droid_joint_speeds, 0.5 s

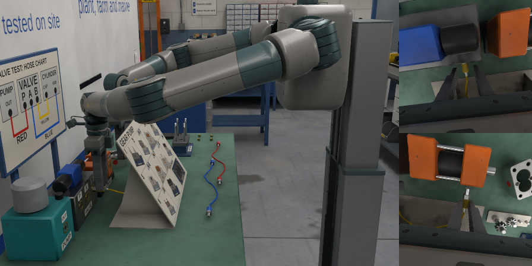R joints 78 22 -93 80 -101 80 59, 672 -101 104, 0 0 -100, 0 -100 0, 15. L joints 75 20 -91 74 77 -80 -124, 690 101 80, 0 0 -100, 0 -100 0, 40. Torso joints 801. Base. Camera 307 1303 607, 6 -96 -29, -100 -5 -2

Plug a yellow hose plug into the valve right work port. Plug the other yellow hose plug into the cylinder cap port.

[0.00, 0.00, 0.00, 0.00, 0.00, 0.00, 0.00, 1.00, 0.15, 0.06, 0.09, 0.15, 0.10, -0.18, 0.07, 0.69, 0.000, 0.000, 0.000, 0.000]
